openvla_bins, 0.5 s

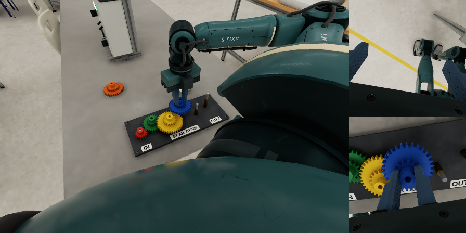R 18 -59 536, 1 62 78, 87 -39 30, 21. L -490 161 46, 0 62 78, 67 -58 46, 110. Base. Head -48 52. Camera 474, 0 -62 -78

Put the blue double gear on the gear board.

128 130 131 128 128 128 37 128 128 128 128 128 128 255 128 128 128 128 128
